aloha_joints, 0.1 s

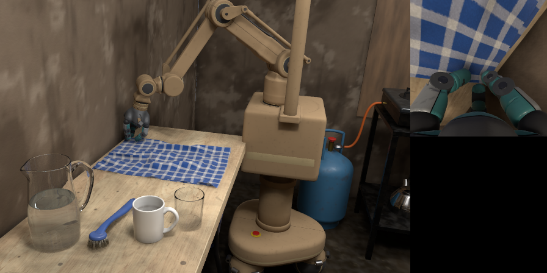R joints -32 57 145 -7 75 35, 597 328 34, 27 4 -96, 96 -4 27, 18, tips 0 -24 121, 14 8 122, -15 9 122. Torso joints 64. Camera -15 1713 592, 20 -91 -35, -97 -23 4
[-0.562, 0.995, 2.527, -0.120, 1.316, 0.615, 0.14, 0.000, -0.024, 0.121, 0.014, 0.008, 0.122, -0.015, 0.009, 0.122, 0.064]

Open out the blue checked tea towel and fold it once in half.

[-0.575, 0.942, 2.495, -0.129, 1.316, 0.610, 0.32, 0.000, -0.033, 0.120, 0.028, 0.016, 0.120, -0.028, 0.016, 0.120, 0.064]
